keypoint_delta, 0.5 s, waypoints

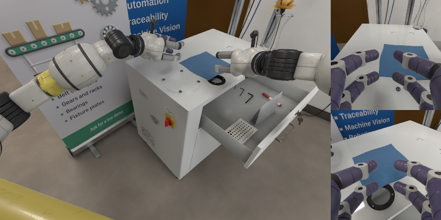R 302 434 766, -18 45 87, 98 5 17, 36, tips 29 -31 234, 29 31 235, -29 31 234, -29 -31 234. L 51 423 880, 70 34 63, 67 0 -74, 32, tips 29 29 235, 29 -28 235, -29 -29 235, -29 29 235. Camera 1401, 0 71 70, 100 0 0

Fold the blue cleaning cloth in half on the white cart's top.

R473538536450477478431472505i500500500m500501500r500500500 L538531531507501486505501496t500500500i500500500m500500500r500501500
